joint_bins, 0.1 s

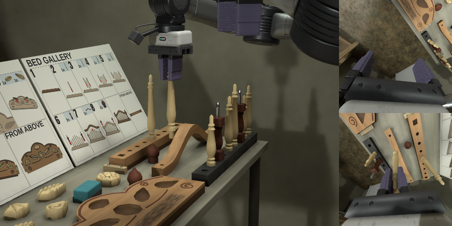R joints 80 68 -68 101 89 -103 -7, 490 -428 231, -1 1 -100, 64 -77 -1, 14. L joints 95 2 -65 90 96 -115 90, 442 -77 364, 0 0 -100, 0 -100 0, 94. Torso joints 341. Base. Camera 729 793 419, -18 -96 -22, -98 19 -1

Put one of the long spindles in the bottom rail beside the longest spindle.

127 130 129 116 125 128 113 0 128 128 128 128 128 128 128 255 128 128 128 128
